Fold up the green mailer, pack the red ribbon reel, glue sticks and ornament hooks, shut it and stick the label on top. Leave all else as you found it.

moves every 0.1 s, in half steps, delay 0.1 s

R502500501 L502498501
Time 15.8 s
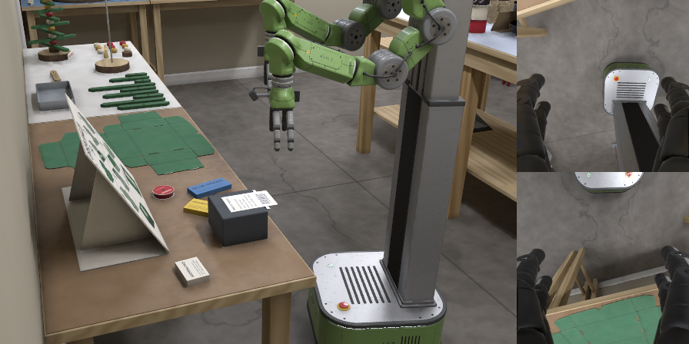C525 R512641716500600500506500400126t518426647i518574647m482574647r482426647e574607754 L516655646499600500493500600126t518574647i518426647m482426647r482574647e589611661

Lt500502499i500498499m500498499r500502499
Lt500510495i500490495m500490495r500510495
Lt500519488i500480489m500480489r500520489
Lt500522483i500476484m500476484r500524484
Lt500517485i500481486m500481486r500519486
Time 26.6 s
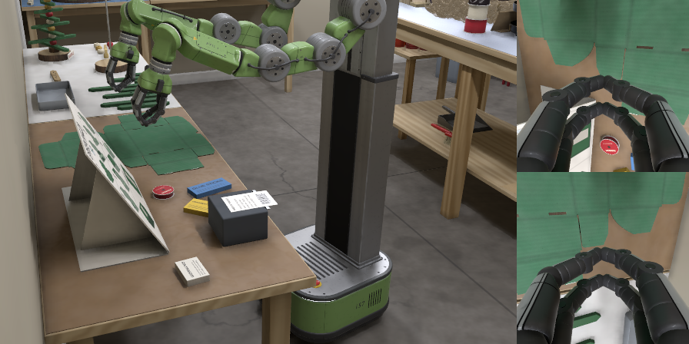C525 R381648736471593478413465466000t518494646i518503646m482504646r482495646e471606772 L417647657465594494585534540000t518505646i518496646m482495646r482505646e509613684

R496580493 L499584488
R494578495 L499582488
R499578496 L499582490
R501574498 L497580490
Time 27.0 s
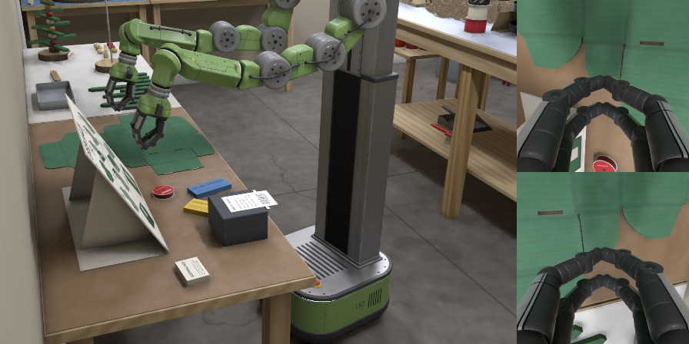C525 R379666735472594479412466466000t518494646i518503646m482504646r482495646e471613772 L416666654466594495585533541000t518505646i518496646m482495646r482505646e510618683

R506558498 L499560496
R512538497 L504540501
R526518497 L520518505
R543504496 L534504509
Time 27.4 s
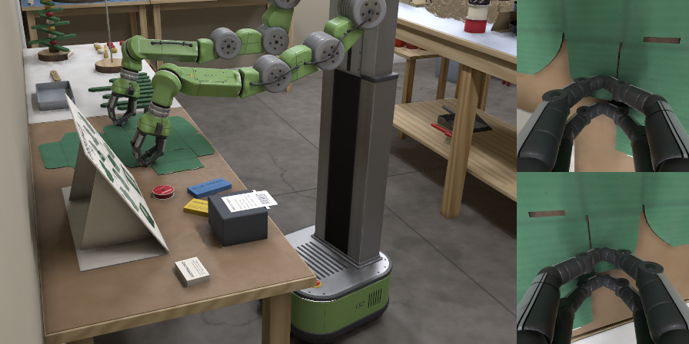C525 R380677734471593478413465466000t518495645i518504646m482504646r482495646e472619772 L415677654466594494585534540000t518505645i518496646m482495646r482504646e510620683

R553504497502502499500m500458467 L543504506500502500500t500472481
R554504499 L546506501
R552504499499502498500 L548508499502502499500
R552504499499502498500 L549508498502504499500
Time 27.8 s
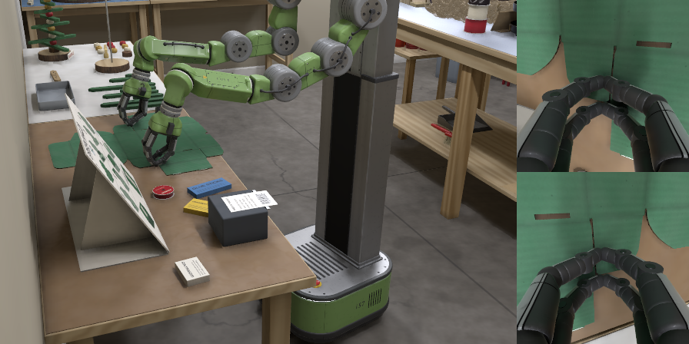C525 R390677734470593479413465467000t518494645i518503646m482505646r482496646e480622773 L424677654465593494585535539000t518505645i518496646m482495647r482504646e517628685

R556504498499502498500 L551508497
R558506498499504498500r500541468 L551506497501502498500
R558506498 L551506497501502498500
R556506498e540516509 L548508499
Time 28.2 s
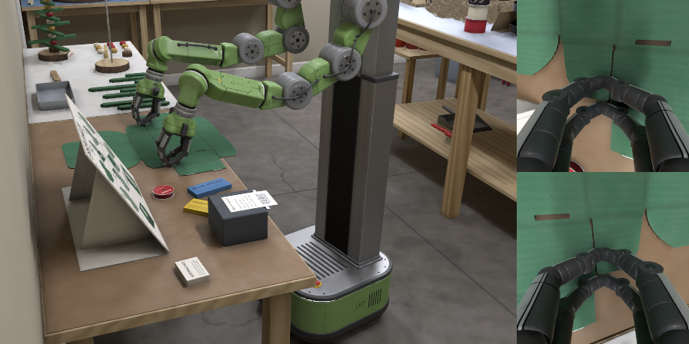C525 R401677734470593480412465469000t518494645i518503646m482505646r482496646e491624776 L434677653465593495586535538000t518505645i518496646m482495647r482504646e526634686

R553506497499502498500e538520510 L546506499502502499500
R551506497e536518510 L543506498501504498500
R548506499501502496500e532516509 L537506499
R540506501501502496500e525520507 L531506499e511506501
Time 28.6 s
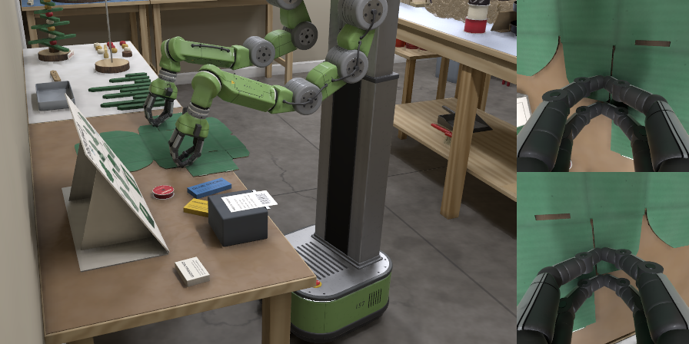C525 R412677734469593480411465470000t518494645i518503646m482505647r482496646e500628778 L443677653465593496587534536000t518505645i518496646m482495647r482504646e533639686

R523504501499502498500 L520504498
R507494502497502497500 L511496503
R499458504493506492500e482496497 L519464523499500498500
R495422510485512484500i500460468m500458467e468490497 L533434549499500496500e514496519
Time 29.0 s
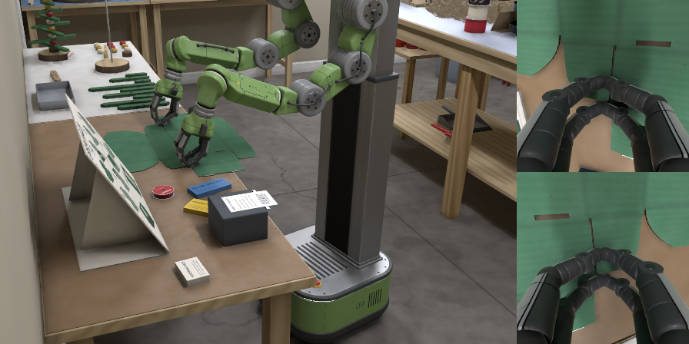C525 R416676734471594480410466472000t518494645i518503646m482505646r482496646e503630779 L447676653466594496587533536000t518505645i518496646m482495647r482504646e536640687

R489430518469524472500t500521487i500469478m500468477r500531478e455476503 L554450576498500494500e527510534
R483460526455536459500t500508496i500488493m500486492r500512493e448480513 L570484598497502490500e519510523
R477480528449540453500t500492501i500509500m500508500r500492500 L577500605497502488500
R475488528449540453500t500497501i500506500m500504500r500495500 L577502607497500488500
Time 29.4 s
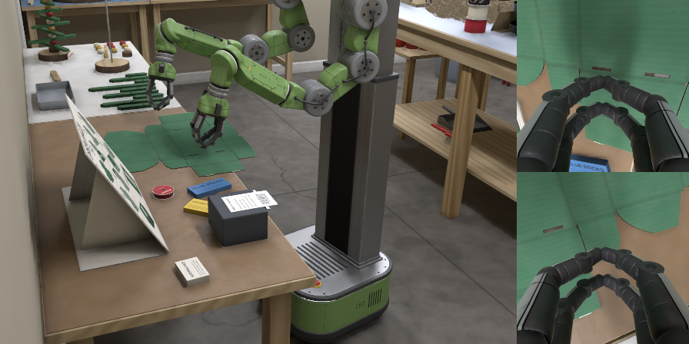C525 R413664737487590459401485499000t518493646i518504646m482505646r482495646e495627781 L460668670470595494589530534000t518505645i518496646m482495647r482504646e543643694

R477488528449540453500t500492501i500510501m500509501r500491501 L575508607499500488500
R481488527449540453500t500497501i500505501m500505501r500495501 L569514609499500490500
R483488526449540454500t500492500i500509500m500509500r500492500 L557526610500500494500
R481488527449540454500t500498500i500503500m500503500r500497500 L545536604
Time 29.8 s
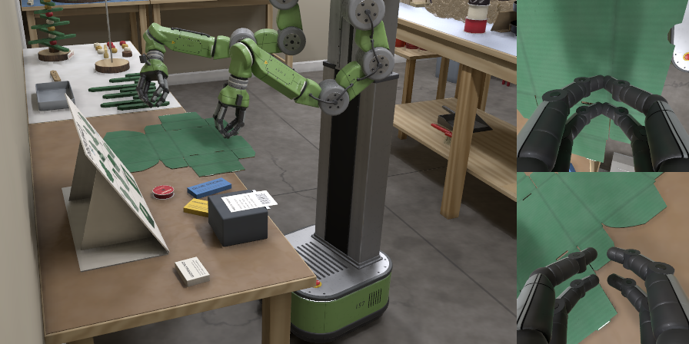C525 R408662743499570429407526527011t518486647i518513647m482513647r482487647e486623787 L475670694476597492590526534000t518505645i518496646m482495647r482504646e557645704

R480490525449540454500t500494500i500507500m500507500r500493500 L527526563
R482490524449540454500t500498500i500503500m500503500r500497500 L511508522
R484492523449540454500t500493500i500508500m500507500r500492500
R487490520452538458500t500489500i500511500m500511500r500489500e513526515 L502500499
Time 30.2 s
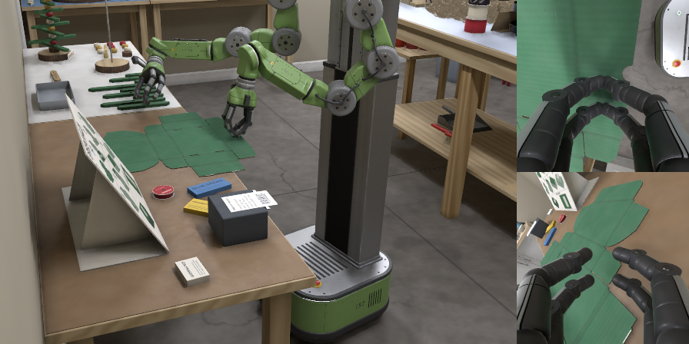C525 R403659748493538408434567533022t518481647i518519646m482519647r482481647e483623793 L480674705477597492591525534000t518505645i518496646m482495647r482504646e565647707

R493492512471524473500e512526507 Le496502499
R501496504
R504498499498500501500
hold
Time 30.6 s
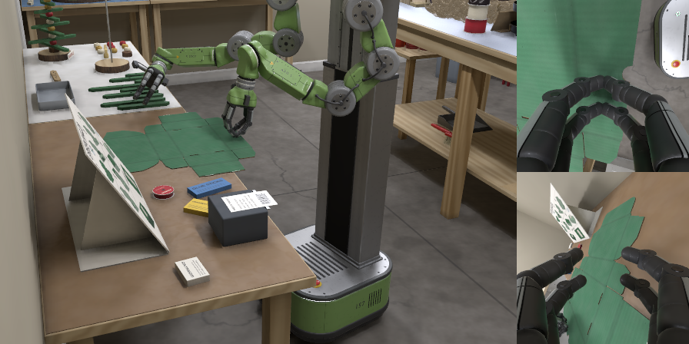C525 R401657750485523404451582528043t518470647i518529647m482529647r482471647e485627795 L480675705477597492591524534000t518505645i518496646m482495647r482504646e564647707

hold
hold
hold
R506498498
R506496498
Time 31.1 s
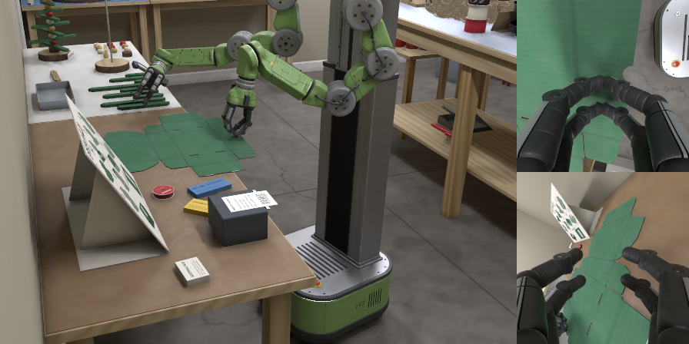C525 R401658750485523404450582527044t518470647i518530647m482530647r482470647e485627795 L480675705477597492591524534000t518505645i518496646m482495647r482504646e564647707

hold
hold
hold
R504504491 L502510501
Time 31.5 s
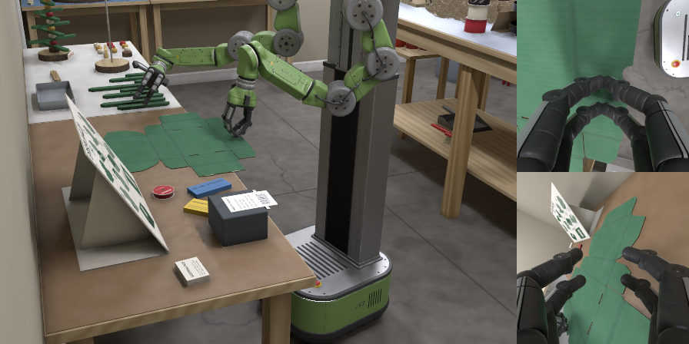C525 R402657750485523404450582527044t518470647i518530647m482530647r482470647e485627795 L480675705477597492591524534000t518505645i518496646m482495647r482504646e564647707

R506510484498498499500 L504524501
R506512479496498499500 L504528501500500500500
R504510478496498499500 L504526501
R504510478495498497500 L504528499
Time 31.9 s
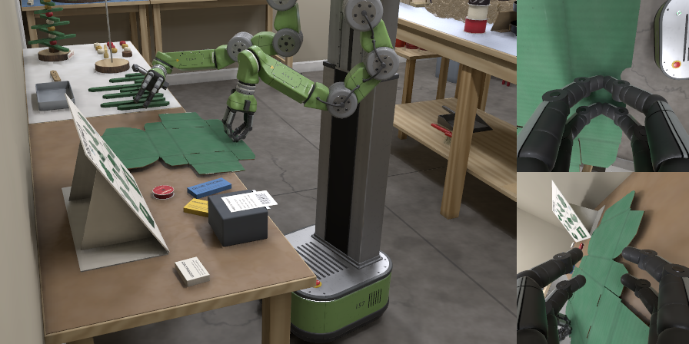C525 R402660747486521403450583525044t518470647i518530647m482530647r482470647e485628794 L480679705477597492591524534000t518505645i518496646m482495647r482504646e565649707

R504510478496500499500 L501526498t500474484i500538471m500539471r500462472
R504512478496500499500 L498524499t500472480i500541466m500542466r500459467
R505510480496498499500 L498520499
R503506489 L499512498
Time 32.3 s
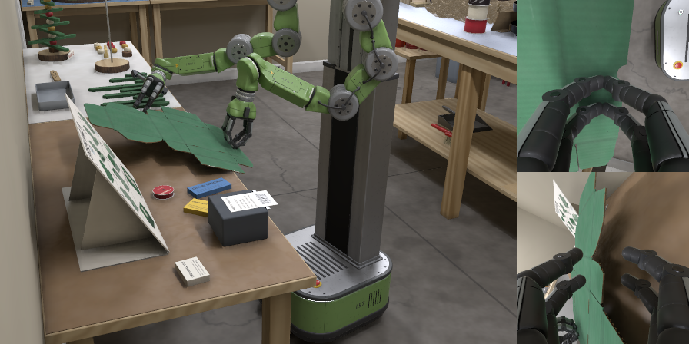C525 R402662742487517402451585521044t518470647i518530647m482530647r482470647e484629793 L480685705477597492591524534000t518505646i518496646m482495646r482504646e567650707

R503500497
Lt500472481
hold
R504498493498500499500
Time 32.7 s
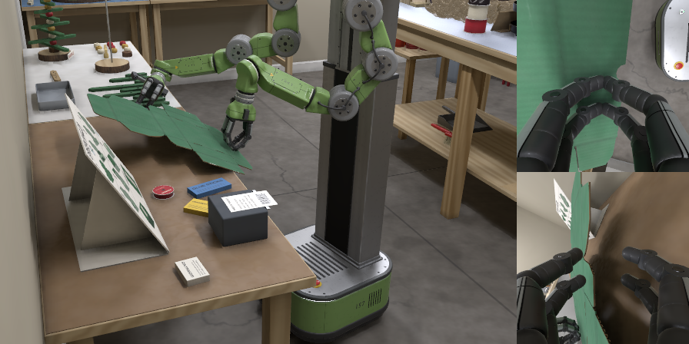C525 R403663741488517402451585520044t518470647i518530647m482530647r482470647e484630793 L479686705477597492591524534000t518505645i518496646m482495646r482504646e567651707

R508492456491496496500
R511484417482494497500t500503500i500497500m500497500r500503500
R511484403482494497500t500504499i500495499m500494499r500505499
R512486407486494496500t500512497i500483496m500483496r500517496
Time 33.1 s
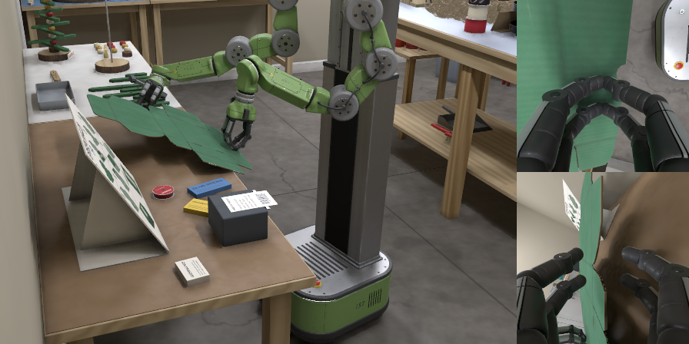C525 R404661729491508401453587511041t518472647i518529646m482529647r482471647e483630790 L479686705477597492591524534000t518505645i518496646m482495646r482504646e567651707

R511488424486496496500t500504500i500497500m500496500r500504500
R508492441488496495500t500503501i500498501m500497501r500502501
R505494459493498496500t500502502i500499502m500499502r500501502
R505494474i500497501m500496501
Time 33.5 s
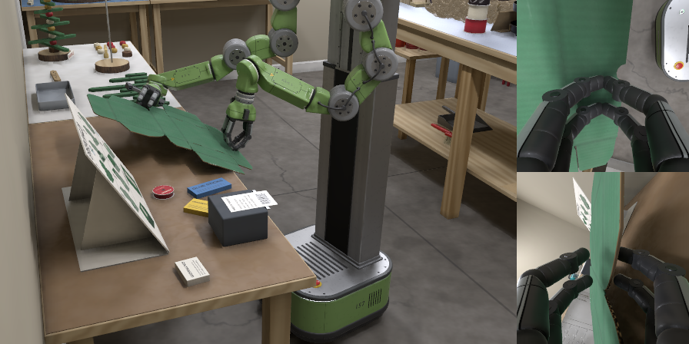C525 R405659713496500400455589502028t518478646i518522646m482521646r482479646e480631784 L479686705477597492591524534000t518505645i518496646m482495646r482504646e567651707

R505496488t500505500i500496500m500495500r500504500
Rt500506500i500495500m500495500r500505500
Rt500506500i500495500m500494500r500505500
Rt500505500i500495500m500495500r500505500 L502496499
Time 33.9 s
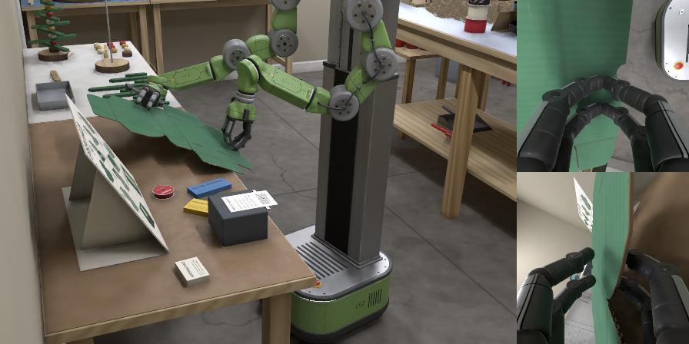C525 R405658711495499400456590501016t518485647i518517647m482515647r482484647e481632783 L479686705477597492591524534000t518505645i518496646m482495646r482504646e567651707

Rt500506500i500495500m500494500r500505500 L502474499
Rt500506500i500495500m500494500r500505500 L496452501499500502500
R502498499t500506500i500495500m500494500r500505500 L470442503494500514500
Rt500505500i500494500m500495500r500505500 L442444500488500529500
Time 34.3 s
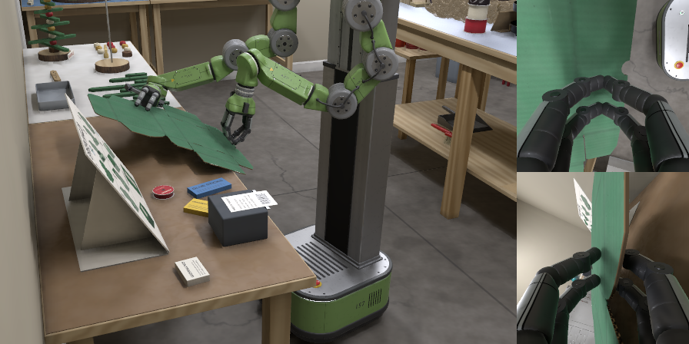C525 R405658711495499400456590501003t518492647i518511647m482509647r482490647e481632783 L478679705475596491590527534000t518505645i518496646m482495646r482504646e566649707

Ri500499500m500499500r500505500 L426452497487500533500
Rt500511494i500483492m500482491r500516492e502512499 L418464491490500530500e484502503
Rt500522486i500467479m500467478r500531480 L415486481493500519500
R502498501499500504500t500529479i500457467m500457465r500541468 L419506472496500509500
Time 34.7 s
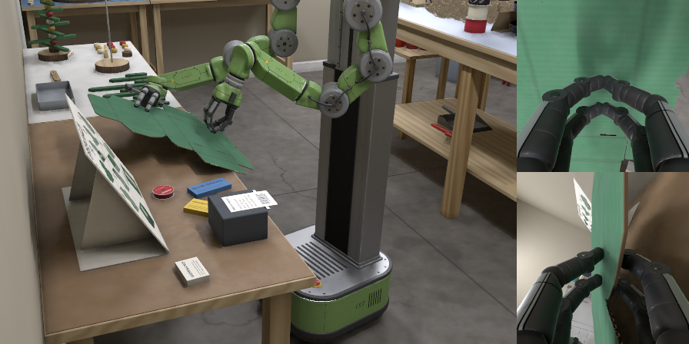C525 R405658711495499400456590501000t518496646i518510647m482507647r482493647e481633783 L461670704455588484582548531000t518505645i518496646m482495646r482504646e559649708

R502496501495494518500m500458466r500539469 L441520478499500504500
R506496500491488534500t500527481r500539470 L471528488
R512496505492484544500r500538471 L488528495i500541467
R519498509494482550500t500526482i500458469m500458467 L494532495499500502500
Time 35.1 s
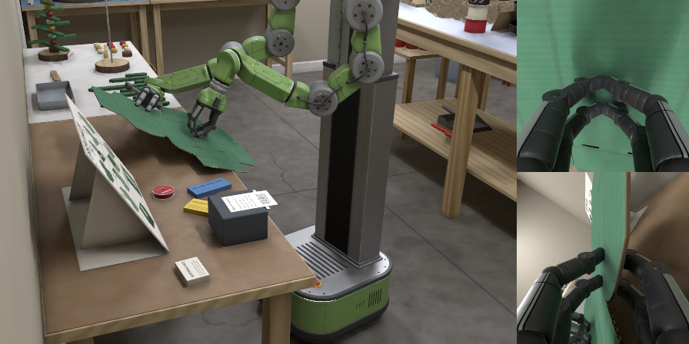C525 R406658711501494400441580495000t519497645i518509646m482506647r482494646e478634782 L450673700453587483581550531000t518505645i518496646m482495647r482504646e551648708

R524508510496480551500 L498542499495500512500
R526512511499480552500i500459470m500457465 L502546501491500519500
R536496515499472559500t500525483m500455463r500536472 L507540502488500524500
R547478518496466566500 L509532502489500528500i500542466r500460468
